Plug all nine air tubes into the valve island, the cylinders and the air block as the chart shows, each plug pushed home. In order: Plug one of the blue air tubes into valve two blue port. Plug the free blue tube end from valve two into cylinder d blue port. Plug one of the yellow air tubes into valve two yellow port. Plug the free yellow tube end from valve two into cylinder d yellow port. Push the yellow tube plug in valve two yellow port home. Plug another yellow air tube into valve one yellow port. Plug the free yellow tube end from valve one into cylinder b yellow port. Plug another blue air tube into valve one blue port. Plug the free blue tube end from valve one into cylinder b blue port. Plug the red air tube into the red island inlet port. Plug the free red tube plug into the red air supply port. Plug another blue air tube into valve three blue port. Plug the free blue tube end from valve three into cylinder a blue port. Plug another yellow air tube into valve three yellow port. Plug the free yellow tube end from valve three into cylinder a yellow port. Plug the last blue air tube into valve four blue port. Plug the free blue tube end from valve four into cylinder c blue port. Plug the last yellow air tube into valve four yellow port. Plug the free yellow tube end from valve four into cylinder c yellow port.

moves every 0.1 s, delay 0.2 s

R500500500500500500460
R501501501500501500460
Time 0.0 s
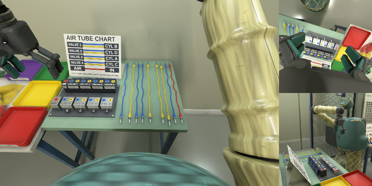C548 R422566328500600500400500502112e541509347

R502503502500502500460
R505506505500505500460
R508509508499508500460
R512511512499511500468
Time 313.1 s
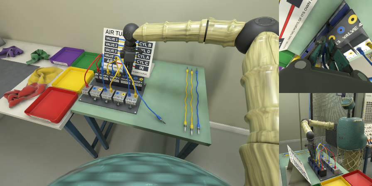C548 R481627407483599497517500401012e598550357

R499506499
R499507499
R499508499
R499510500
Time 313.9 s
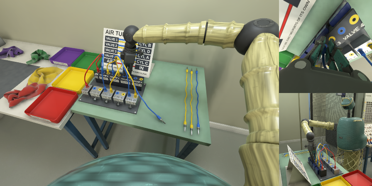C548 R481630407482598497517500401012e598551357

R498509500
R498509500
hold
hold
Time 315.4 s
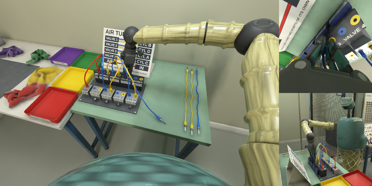C548 R481630406483598497518500402012e598551357

hold
R499496499
hold
R499495499
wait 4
R499496500499500501514
R499497500499500501511
R500497500
R501500500500500500500
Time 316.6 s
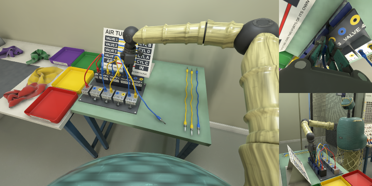C548 R481630406483599497518500402013e597551357

hold
hold
hold
hold
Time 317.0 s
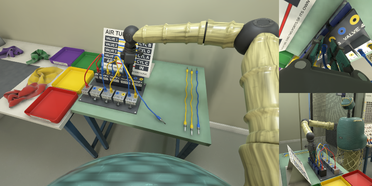C548 R481630406483598497518500402023e598551357

hold
R501496500
R504491500
R509483502500501499500
R514476503500500498500
R520474504501499497500
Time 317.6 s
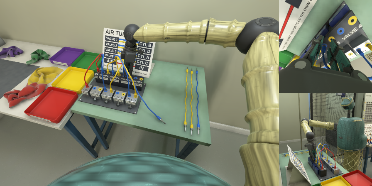C548 R483627407483598497518500402023e598550356

R524476503501497496500e513488491
R527480502501492496500
R528485502501486496500
R525488503501483496500
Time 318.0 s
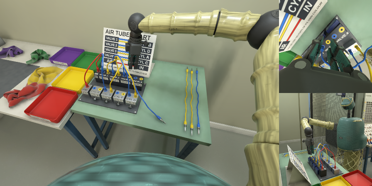C548 R492615408487599498521500402023e603543353

R520493502500482497500
R515495502500483498500
R513495501501483498500
R511495500501482498500
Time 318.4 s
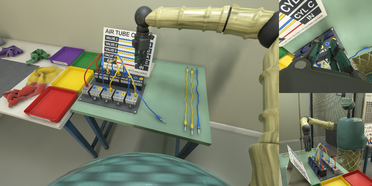C548 R502611409492600496545500411023e609541350

R509495500501482498500e505503499
R509496501501482498500
R510497501501482499500
R509497500501482499500
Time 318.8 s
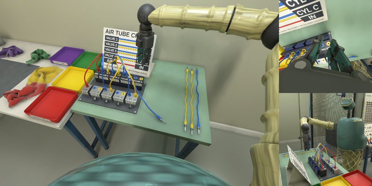C548 R507609409496600496567500426023e611542349

R508497500501482499500
R508497500501482499500
R508498500502483499500
R507499499502483499500
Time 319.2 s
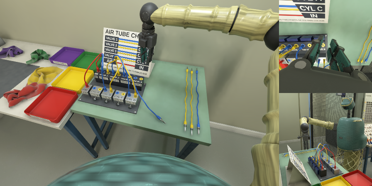C548 R511608410498600497585500448023e614543348

R507499498501482499500
R506500497501482499500e507505497
R506500497502482500500
R507500496502482500500
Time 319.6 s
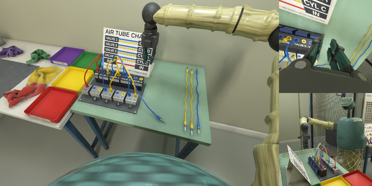C548 R514608409500600499596500472023e616543347

R507498495502483500500
R506499493502483500500
R505499493502482500500
R505500492502482500500
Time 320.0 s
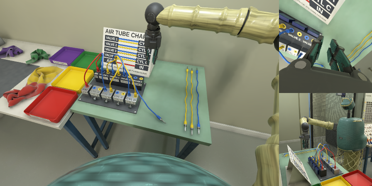C548 R517607407500600503600500499023e620544345

R506500491501482500500
R505500490501482500500
R505500489501483500500e512506494
R505501487501483501500
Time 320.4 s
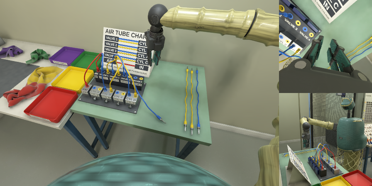C548 R520607404499600505596500527023e625544342

R505501487501482501500
R504500486501482501500
R503500485501482500500
R503501485501482501500
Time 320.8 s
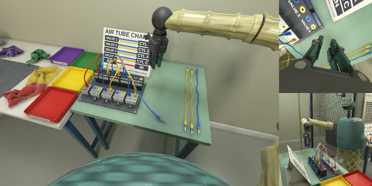C548 R522608398496600506586500551023e630547339

R503501485501482501500
R504501485501483501500e512508493
R503501484501483501500
R503502484501482501500
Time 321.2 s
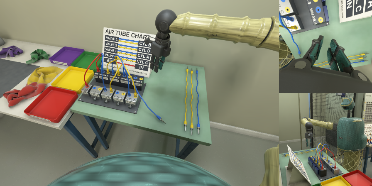C548 R523608391493600507568500573023e635548336

R503501485500482501500
R503501485500482502500
R502501485500482502500
R502501484500482502500
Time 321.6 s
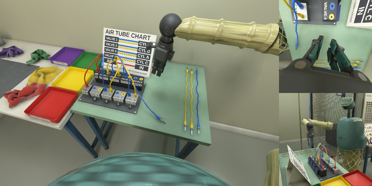C548 R525609385489599506546500589023e640551332

R502501484500483502500
R502502484500483502500e509509493
R503502484500482502500
R502502485500482502500
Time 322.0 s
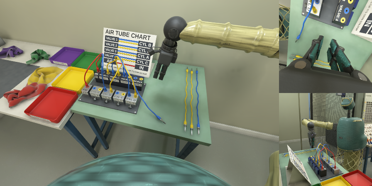C548 R526610378485599503521500598023e645553329

R501501485500482502500
R500501486500483502500
R500502486499483502500
R500503487499482502500e505509497
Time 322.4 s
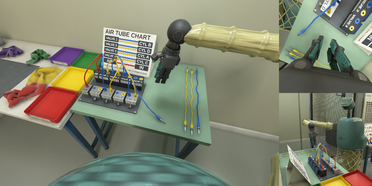C548 R527610371482598499494500600023e648556326

R500503488499482502500
R500503488499482502500
R500503487499482503500
R500504487498483503500
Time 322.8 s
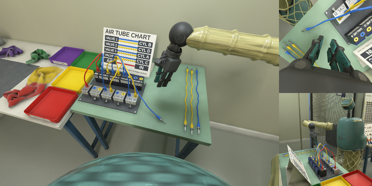C548 R527611366480598493467500594023e650559324

R501504487498483503500
R501504488498482502500
R500504489498482502500e500510502
R499505490498483502500
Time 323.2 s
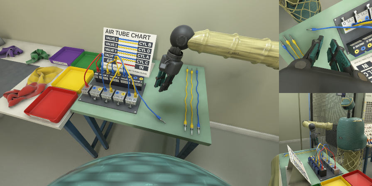C548 R528613360478596485443500582023e651562323

R500506490497483502500
R501505489497482502500
R501504489497482503500
R501505489497483502500
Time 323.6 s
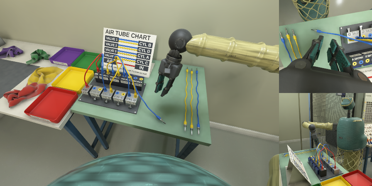C548 R528616355480595476423500564023e651566324

R501506489496483501500
R501506490496482501500
R501506490496483502500e494510506
R500506489495483501500
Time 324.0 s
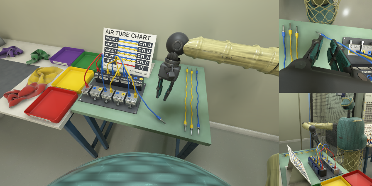C548 R529618351485593467409500541023e650568326

R500507491495483501500
R500507492495483501500
R500508492496483500500
R500509492496482500500
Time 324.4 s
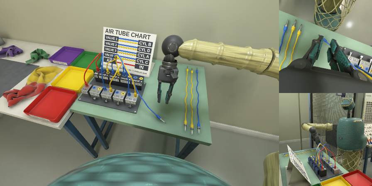C548 R529620346493590458401500516023e647570329

R500509493495482500500
R500509494495483499500
R499509494495483498500e484499514
R499510494494483498500
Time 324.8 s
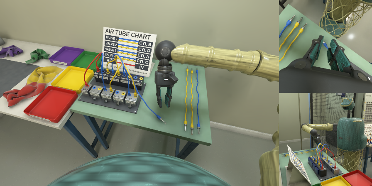C548 R529624343505587451401499489023e642573334

R499511494494483498500
R499514495495483498500
R499513497495484498500
R498508498497491498500
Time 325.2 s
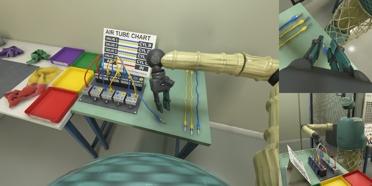C548 R529630341520582447407500464023e635576339

R499502499499497499500
hold
hold
R498508499497493498500e489495508
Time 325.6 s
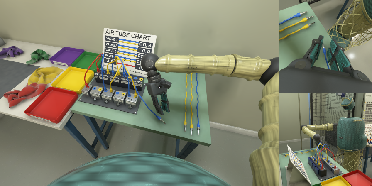C548 R529633340528580447412500453023e629578343

R497516497494487497500e478489515
R497517497494486496500e473485516
R498514497496487496500
R498511497497491497500e481486510
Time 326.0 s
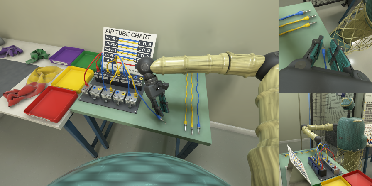C549 R528637339537576446418499443023e625575346

R498506499499495499500e485482507
R499500500500498500500
R500499499500499500500
hold
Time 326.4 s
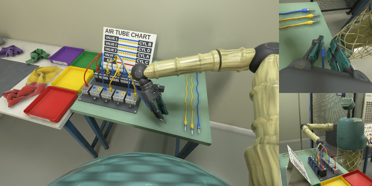C549 R528640338546572448425500433023e616569351

hold
R499500500
R499501500e497494501
R499503500500499500500e495490502
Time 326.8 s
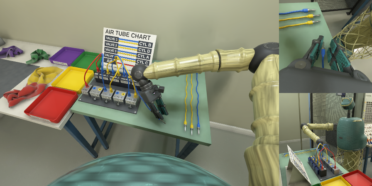C548 R528641338546572448426500433023e616568351

R498504500e495491502
R499504500500499500500e495493502
R500504500500498500500e495493502
R499505501e495493502
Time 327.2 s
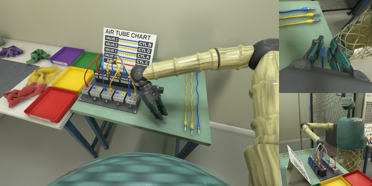C548 R528642338547572449426500432023e614565352

R499506501e495494502
R499505501500499500500
R499506501e495494502
R499506501
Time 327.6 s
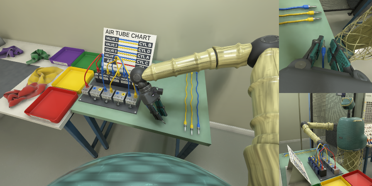C548 R527645339548572450428500431023e612563352

R499504501e496494501
R500505500
R499503501
hold
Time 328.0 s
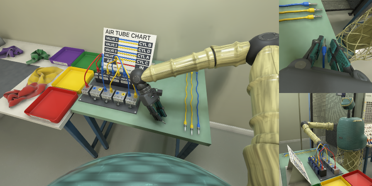C548 R527647339548572450428500431023e610561353

R499500500
hold
hold
R500500500500500500476
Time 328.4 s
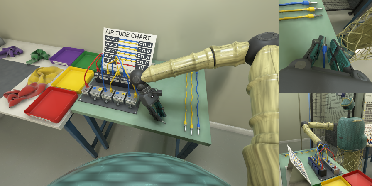C548 R527648339548572450428500431023e609561354

hold
hold
hold
hold
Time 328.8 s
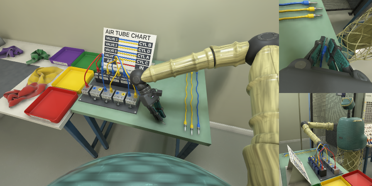C548 R527648339548572450428500431012e609561354

hold
R499496500e498492500
R499492501e495483500
R497484503e492474500
R496478505499500499500
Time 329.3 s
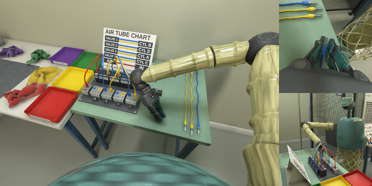C548 R527647339548572450428500431012e609560353

R494473506
R492470507499500499500e491479499
R491468507498501498500e483465498
R491468506497501497500e482464497
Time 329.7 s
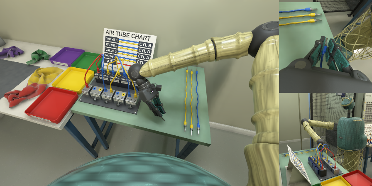C548 R525639341549571449428500431012e607551353

R491467507497502497500
R493469507497502498500
R493469508497503498500
R492469508497504497500
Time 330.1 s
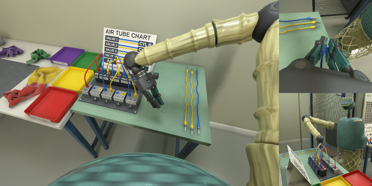C548 R522624344550568446427500432012e601537352

R490468507497504497500
R489469505497504497500
R490469506497504497500
R490468507498504498500
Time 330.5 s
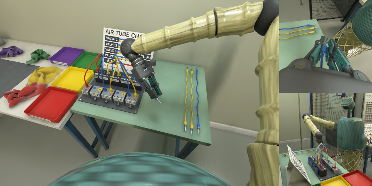C548 R518610348549564441423500436012e598531351

R488468507498505499500
R487470506498505499500e491484497
R486471505499505499500
R485472505499506499500
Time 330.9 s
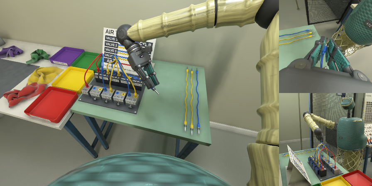C548 R513596350547560436419500441012e594525350

R485472504500506500500
R485471505500507500500
R483471505500507500500
R482471505500507500500
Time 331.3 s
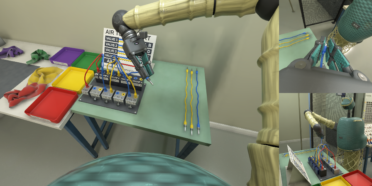C548 R507584353542559431415500448012e591519348

R481473504500508500500
R481475503499509500500e489486495
R479476503499509500500
R476477503500510500500
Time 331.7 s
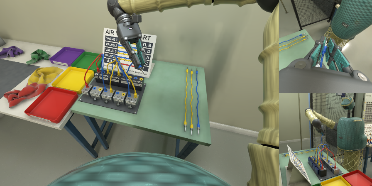C548 R499572355534559427409500458012e587514347

R474480504500511500500e493501503
R474484504500512500500e500521512
R473490505500513500500e503532516
R472495505500514501500e501531515
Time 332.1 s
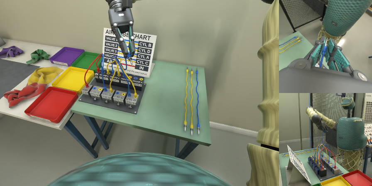C548 R489562356523559423404500472012e582510346

R470499504501514501500e498523512
R469502503503514500500
R468504502505515500500e495504503
R468504501506515501500e498512505
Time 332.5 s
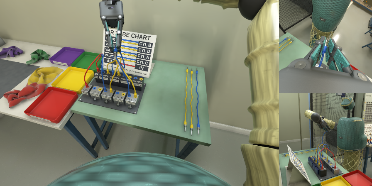C548 R477559358507560420400500491012e581521352

R469505501506515501500e499520508
R470505501506515500500e498522509
R469505500507514499500e496521509
R469505499509514498500e493510505
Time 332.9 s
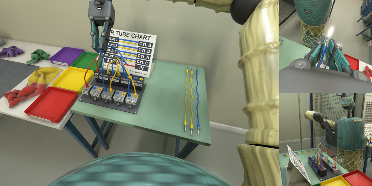C548 R463560359491566426401500513012e579526354

R469505500510513498500
R471505501511511497500
R474508502512509496500
R477511503513508495500
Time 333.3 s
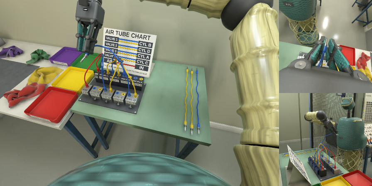C548 R449562359479575437405501533012e575529356

R481515503514506494500
R485517503515504494500
R486519502515504493500
R488520502515503493500e480475489
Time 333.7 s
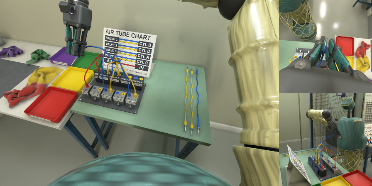C548 R439566360478586454410501544012e567520353

R489520501514502493500
R490520500514503493500
R491521500514503492500
R490520501514502492500
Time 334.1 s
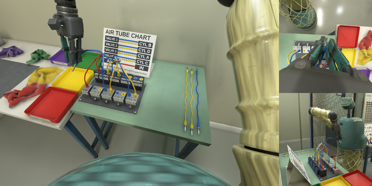C548 R434575361486596474412500548012e559511349

R489520501514502492500
R488521501514502492500
R489518501513502493500
R490515502511502494500
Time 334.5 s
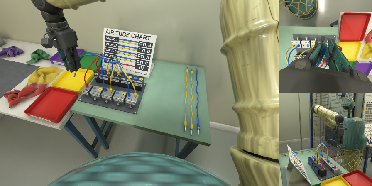C548 R430584362497600495414501551012e547503344

R493510501507501496500e477490489
R495506500504501497500
hold
R499501499501500500500
